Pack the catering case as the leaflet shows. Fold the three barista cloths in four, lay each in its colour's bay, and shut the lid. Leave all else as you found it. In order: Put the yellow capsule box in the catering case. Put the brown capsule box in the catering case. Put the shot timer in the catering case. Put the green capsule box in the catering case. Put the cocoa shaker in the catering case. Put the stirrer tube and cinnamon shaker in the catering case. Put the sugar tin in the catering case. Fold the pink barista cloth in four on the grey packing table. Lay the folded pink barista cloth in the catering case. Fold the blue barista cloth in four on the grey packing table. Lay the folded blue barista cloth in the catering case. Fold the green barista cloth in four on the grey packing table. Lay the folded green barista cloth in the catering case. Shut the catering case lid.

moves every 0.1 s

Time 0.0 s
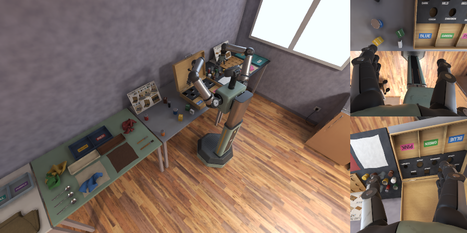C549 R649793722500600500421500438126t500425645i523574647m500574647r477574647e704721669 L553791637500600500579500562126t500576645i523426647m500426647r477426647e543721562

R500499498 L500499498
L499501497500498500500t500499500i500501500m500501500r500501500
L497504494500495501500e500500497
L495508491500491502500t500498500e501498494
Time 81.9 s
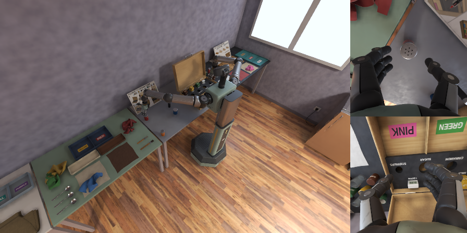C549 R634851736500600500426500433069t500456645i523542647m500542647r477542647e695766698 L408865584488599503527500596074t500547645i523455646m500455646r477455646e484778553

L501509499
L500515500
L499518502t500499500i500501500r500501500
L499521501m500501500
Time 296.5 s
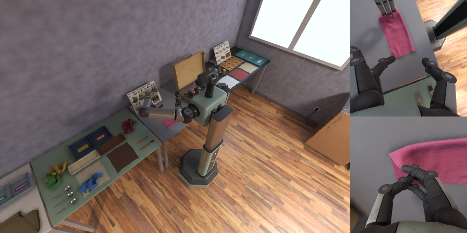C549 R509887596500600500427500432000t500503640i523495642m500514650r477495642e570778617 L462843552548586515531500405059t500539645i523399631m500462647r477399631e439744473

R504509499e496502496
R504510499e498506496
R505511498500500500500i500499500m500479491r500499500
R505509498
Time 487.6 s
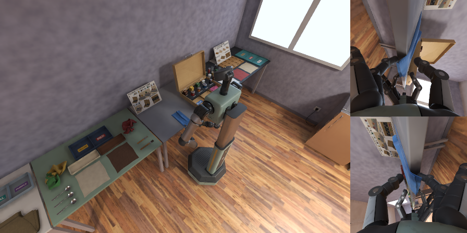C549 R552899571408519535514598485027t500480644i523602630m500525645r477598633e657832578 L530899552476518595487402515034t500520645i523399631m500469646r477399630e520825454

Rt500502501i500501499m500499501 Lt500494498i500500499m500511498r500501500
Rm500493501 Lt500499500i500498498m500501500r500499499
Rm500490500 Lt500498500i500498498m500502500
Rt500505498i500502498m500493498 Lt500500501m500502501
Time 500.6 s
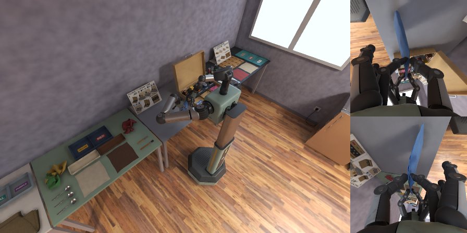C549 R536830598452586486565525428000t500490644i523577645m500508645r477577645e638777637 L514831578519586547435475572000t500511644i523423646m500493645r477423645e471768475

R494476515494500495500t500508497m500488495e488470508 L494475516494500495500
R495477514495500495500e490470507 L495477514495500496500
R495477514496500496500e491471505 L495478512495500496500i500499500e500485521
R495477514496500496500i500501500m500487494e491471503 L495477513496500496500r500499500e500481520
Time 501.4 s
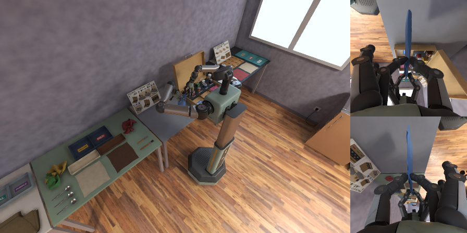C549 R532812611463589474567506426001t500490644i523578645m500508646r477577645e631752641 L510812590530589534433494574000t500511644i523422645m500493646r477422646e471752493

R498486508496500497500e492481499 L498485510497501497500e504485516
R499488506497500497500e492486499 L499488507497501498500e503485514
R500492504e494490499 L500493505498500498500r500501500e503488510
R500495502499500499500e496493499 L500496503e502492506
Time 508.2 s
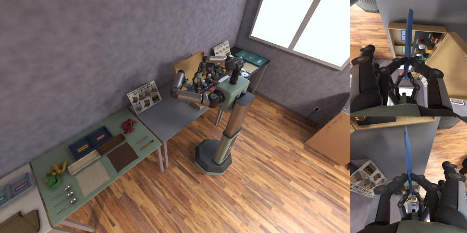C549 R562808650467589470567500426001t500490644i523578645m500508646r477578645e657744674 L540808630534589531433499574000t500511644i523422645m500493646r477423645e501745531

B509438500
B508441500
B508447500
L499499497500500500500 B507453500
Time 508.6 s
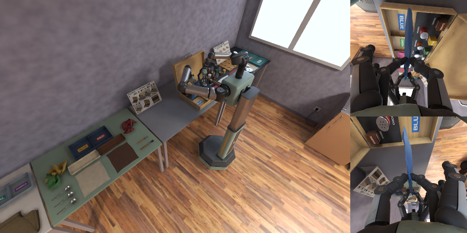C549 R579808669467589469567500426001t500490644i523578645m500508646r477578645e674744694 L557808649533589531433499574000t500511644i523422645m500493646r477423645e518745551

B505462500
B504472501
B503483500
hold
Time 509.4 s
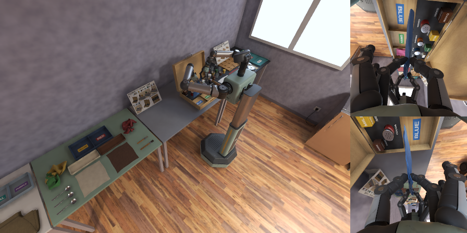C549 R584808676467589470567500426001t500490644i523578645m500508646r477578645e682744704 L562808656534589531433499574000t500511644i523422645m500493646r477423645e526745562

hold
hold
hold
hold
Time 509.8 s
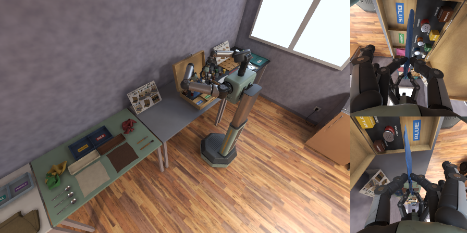C549 R585808677467589470567500426001t500490644i523578645m500508646r477578645e683744704 L563808657534589531433499574000t500511644i523422645m500493646r477423645e526745562

hold
hold
hold
hold
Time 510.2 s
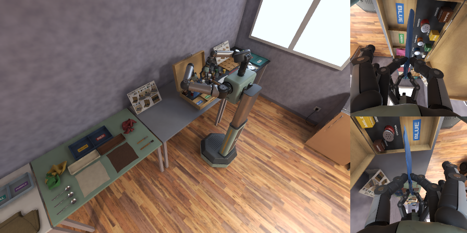C549 R585808677467589470567500426001t500490644i523578645m500508646r477578645e683744704 L563808657534589531433499574000t500511644i523422645m500493646r477423645e526745562

hold
hold
hold
hold
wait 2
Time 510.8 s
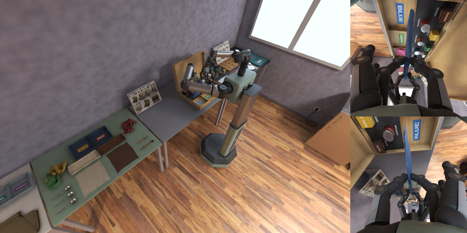C549 R585808677467589470567500426001t500490644i523578645m500508646r477578645e683744704 L563808657534589531433499574000t500511644i523422645m500493646r477423645e526745562

hold
hold
hold
hold
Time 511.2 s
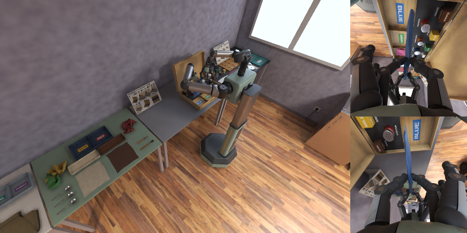C549 R585808677467589470567500426001t500490644i523578645m500508646r477578645e683744704 L563808657534589531433499574000t500511644i523422645m500493646r477423645e526745562

hold
hold
hold
hold
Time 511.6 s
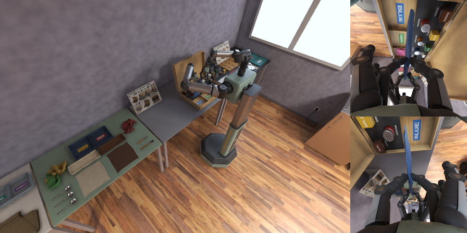C549 R585808677467589470567500426001t500490644i523578645m500508646r477578645e683744704 L563808657534589531433499574000t500511644i523422645m500493646r477423645e526745562

hold
hold
hold
hold
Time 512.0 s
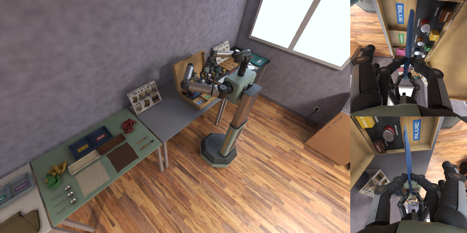C549 R585808677467589470567500426001t500490644i523578645m500508646r477578645e683744704 L563808657534589531433499574000t500511644i523422645m500493646r477423645e526745562

hold
hold
hold
hold
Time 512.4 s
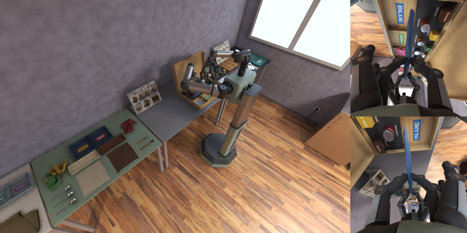C549 R585808677467589470567500426001t500490644i523578645m500508646r477578645e683744704 L563808657534589531433499574000t500511644i523422645m500493646r477423645e526745562

hold
hold
hold
hold
hold
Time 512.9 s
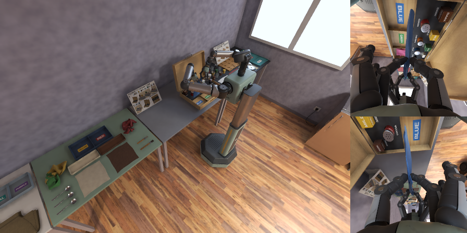C549 R585808677467589470567500426001t500490644i523578645m500508646r477578645e683744704 L563808657534589531433499574000t500511644i523422645m500493646r477423645e526745562

hold
hold
hold
hold
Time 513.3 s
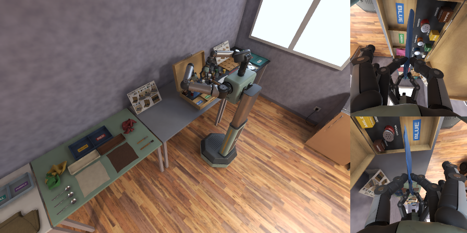C549 R585808677467589470567500426001t500490644i523578645m500508646r477578645e683744704 L563808657534589531433499574000t500511644i523422645m500493646r477423645e526745562

hold
hold
hold
hold
hold
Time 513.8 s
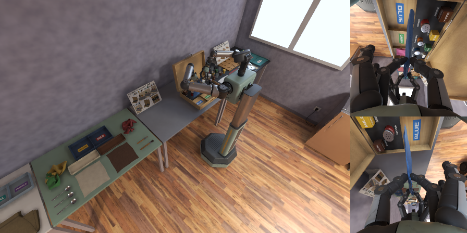C549 R585808677467589470567500426001t500490644i523578645m500508646r477578645e683744704 L563808657534589531433499574000t500511644i523422645m500493646r477423645e526745562

hold
hold
hold
hold
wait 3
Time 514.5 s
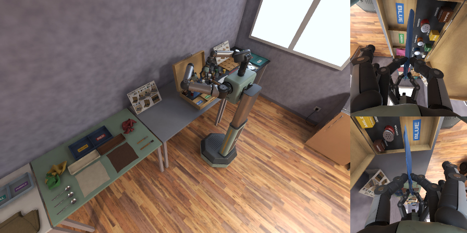C549 R585808677467589470567500426001t500490644i523578645m500508646r477578645e683744704 L563808657534589531433499574000t500511644i523422645m500493646r477423645e526745562

hold
hold
hold
hold
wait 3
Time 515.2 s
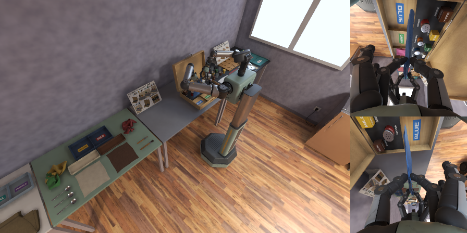C549 R585808677467589470567500426001t500490644i523578645m500508646r477578645e683744704 L563808657534589531433499574000t500511644i523422645m500493646r477423645e526745562

hold
hold
hold
hold
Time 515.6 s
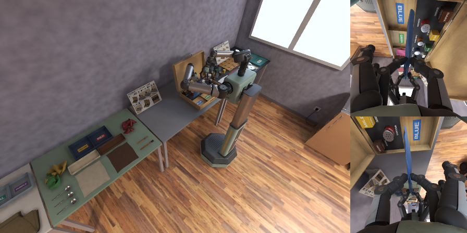C549 R585808677467589470567500426001t500490644i523578645m500508646r477578645e683744704 L563808657534589531433499574000t500511644i523422645m500493646r477423645e526745562

hold
hold
hold
hold
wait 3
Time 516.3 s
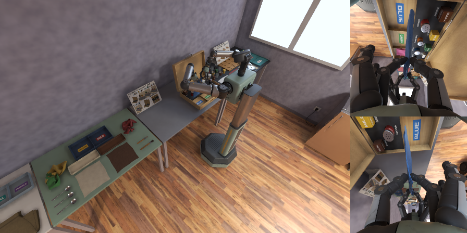C549 R585808677467589470567500426001t500490644i523578645m500508646r477578645e683744704 L563808657534589531433499574000t500511644i523422645m500493646r477423645e526745562

hold
hold
hold
hold
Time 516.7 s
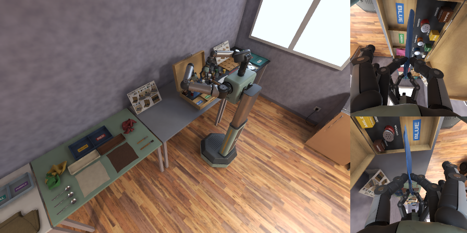C549 R585808677467589470567500426001t500490644i523578645m500508646r477578645e683744704 L563808657534589531433499574000t500511644i523422645m500493646r477423645e526745562

hold
hold
hold
hold
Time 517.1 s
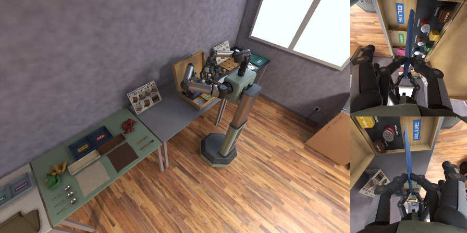C549 R585808677467589470567500426001t500490644i523578645m500508646r477578645e683744704 L563808657534589531433499574000t500511644i523422645m500493646r477423645e526745562

hold
hold
hold
hold
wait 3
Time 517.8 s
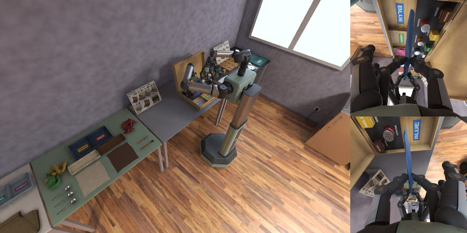C549 R585808677467589470567500426001t500490644i523578645m500508646r477578645e683744704 L563808657534589531433499574000t500511644i523422645m500493646r477423645e526745562

hold
hold
hold
hold
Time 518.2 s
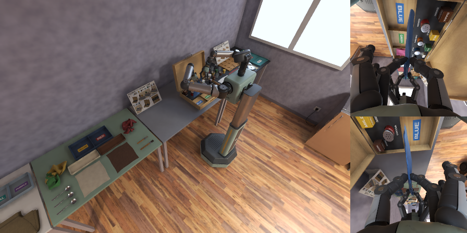C549 R585808677467589470567500426001t500490644i523578645m500508646r477578645e683744704 L563808657534589531433499574000t500511644i523422645m500493646r477423645e526745562

hold
hold
hold
hold
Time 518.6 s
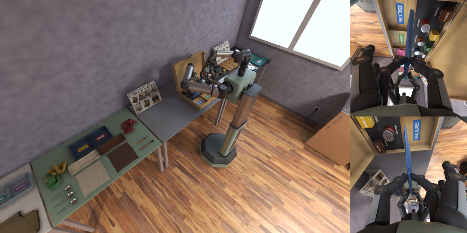C549 R585808677467589470567500426001t500490644i523578645m500508646r477578645e683744704 L563808657534589531433499574000t500511644i523422645m500493646r477423645e526745562

hold
hold
hold
hold
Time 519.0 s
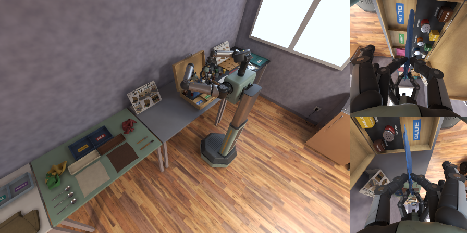C549 R585808677467589470567500426001t500490644i523578645m500508646r477578645e683744704 L563808657534589531433499574000t500511644i523422645m500493646r477423645e526745562

hold
hold
hold
hold
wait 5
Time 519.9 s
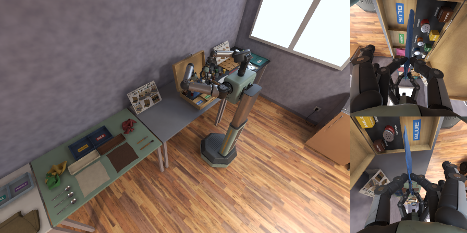C549 R585808677467589470567500426001t500490644i523578645m500508646r477578645e683744704 L563808657534589531433499574000t500511644i523422645m500493646r477423645e526745562

hold
hold
hold
hold
hold
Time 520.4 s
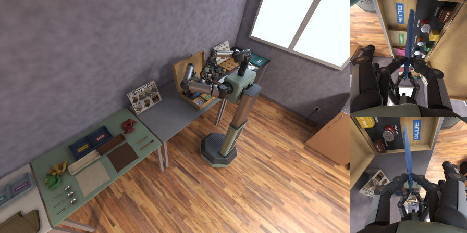C549 R585808677467589470567500426001t500490644i523578645m500508646r477578645e683744704 L563808657534589531433499574000t500511644i523422645m500493646r477423645e526745562

hold
hold
hold
hold
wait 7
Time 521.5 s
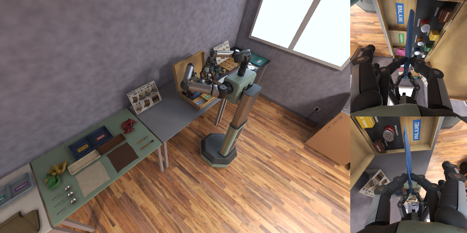C549 R585808677467589470567500426001t500490644i523578645m500508646r477578645e683744704 L563808657534589531433499574000t500511644i523422645m500493646r477423645e526745562

hold
hold
hold
hold
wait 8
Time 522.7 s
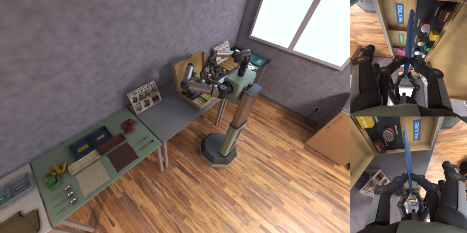C549 R585808677467589470567500426001t500490644i523578645m500508646r477578645e683744704 L563808657534589531433499574000t500511644i523422645m500493646r477423645e526745562

hold
hold
hold
hold
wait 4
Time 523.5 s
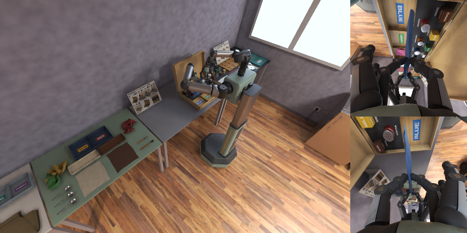C549 R585808677467589470567500426001t500490644i523578645m500508646r477578645e683744704 L563808657534589531433499574000t500511644i523422645m500493646r477423645e526745562

hold
hold
hold
hold
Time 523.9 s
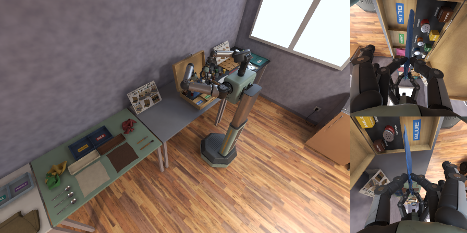C549 R585808677467589470567500426001t500490644i523578645m500508646r477578645e683744704 L563808657534589531433499574000t500511644i523422645m500493646r477423645e526745562

hold
hold
hold
hold
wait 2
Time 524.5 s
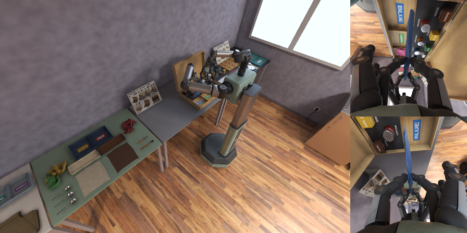C549 R585808677467589470567500426001t500490644i523578645m500508646r477578645e683744704 L563808657534589531433499574000t500511644i523422645m500493646r477423645e526745562

hold
hold
hold
hold
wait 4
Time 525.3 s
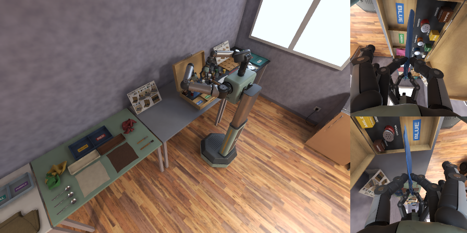C549 R585808677467589470567500426001t500490644i523578645m500508646r477578645e683744704 L563808657534589531433499574000t500511644i523422645m500493646r477423645e526745562

hold
R501500499 L501500499
R500504500 L501504500
R500509501 L500509501
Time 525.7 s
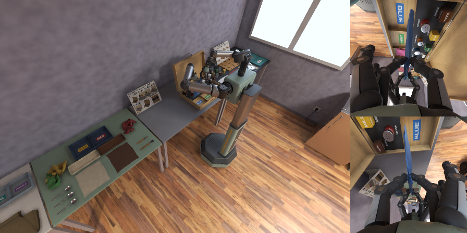C549 R585809677467589470567500426001t500490644i523578645m500508646r477578645e682745704 L563809657534589531433499574000t500511644i523422645m500493646r477423645e526745562

R499515501 L499515501
R499519501 L499519500
R500521500 L499521500
R501520500 L498520501
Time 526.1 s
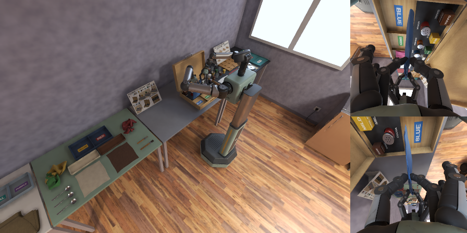C549 R584817678467589469567499426001t500490644i523578645m500508646r477578645e682749704 L562817658534589531433500574000t500511644i523422645m500493646r477423645e526749562

R501519501 L499519501
R502518501 L500519501
R502517500500501501500 L501517500
R501515500 L502515500
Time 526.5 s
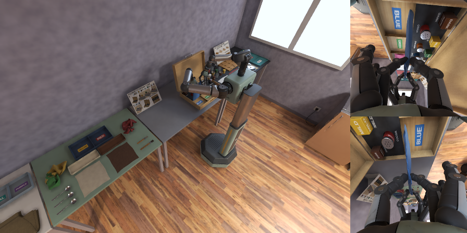C549 R584825679466589470567500425001t500490644i523578645m500508646r477578645e682753704 L561825659534589531433500574000t500511644i523422645m500493646r477423645e527754563

R502514499 L502514499
R502514498 L502513499
R502513497 L502513498500500500500
R503513496 L503513496
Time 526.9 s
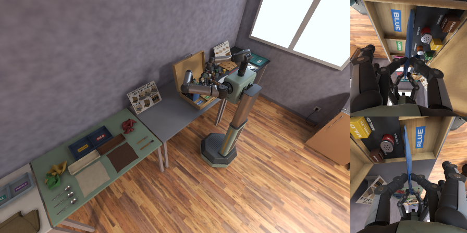C549 R584832678466589470566500425001t500490644i523578645m500508646r477578645e683757704 L562832659534589531433500574000t500511644i523422645m500493646r477423645e527757564

R505511496 L504511495
R507510495 L506511493
R507510494 L506511493
R507509493 L506510493
